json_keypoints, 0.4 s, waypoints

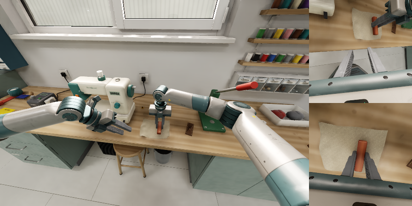R 620 32 27, -1 0 -100, 0 -100 0, 25. L 480 204 134, 33 -49 -81, 6 -85 53, 44. Base. Camera 142 12 588, 79 9 -61, 11 -99 0
{"right": {"points": [621.1, 32.2, 147.3, 620.0, 54.7, 27.3, 620.1, 9.7, 27.3]}, "left": {"points": [440.0, 262.3, 231.4, 481.4, 176.9, 151.3, 477.9, 230.8, 117.4]}, "base": [0.0, 0.0, 0.000]}

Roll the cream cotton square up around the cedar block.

{"right": {"points": [622.1, 55.0, 146.4, 621.7, 65.1, 26.4, 622.3, 45.1, 26.4]}, "left": {"points": [440.0, 262.4, 231.4, 481.4, 176.9, 151.3, 477.9, 230.8, 117.4]}}
